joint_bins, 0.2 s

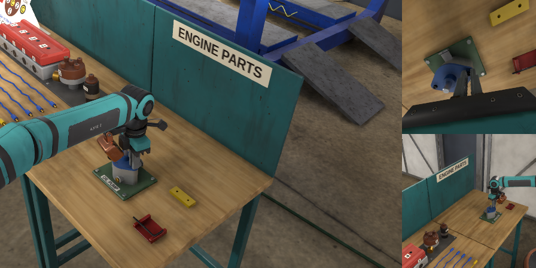R joints -36 -1 103 0 78 -156, 529 342 94, 0 0 -100, 20 -98 0, 9. Camera 267 -564 930, 37 71 -60, 91 -39 11

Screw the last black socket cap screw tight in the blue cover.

128 128 128 128 128 208 0
